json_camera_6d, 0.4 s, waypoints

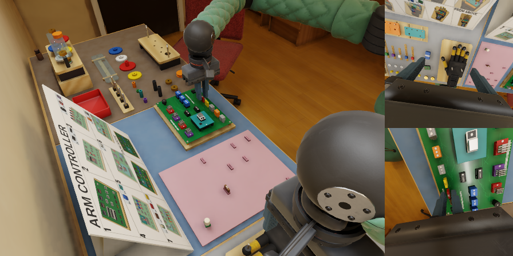R 33 -111 930, 6 70 71, -87 39 -31, 13. L 143 176 371, 6 71 71, -46 -61 65, 110. Camera 628, -6 -70 -71
{"right": {"position": [0.033, -0.111, 0.930], "rotation": [0.497, 0.591, -0.635, -0.865, 0.392, -0.312], "gripper": 0.013}, "left": {"position": [0.143, 0.176, 0.371], "rotation": [-0.887, 0.363, -0.286, -0.458, -0.609, 0.647], "gripper": 0.110}}

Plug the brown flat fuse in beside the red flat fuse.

{"right": {"position": [0.040, -0.088, 0.870], "rotation": [0.490, 0.598, -0.634, -0.870, 0.386, -0.307], "gripper": 0.016}, "left": {"position": [0.143, 0.177, 0.370], "rotation": [-0.887, 0.363, -0.287, -0.458, -0.610, 0.647], "gripper": 0.110}}
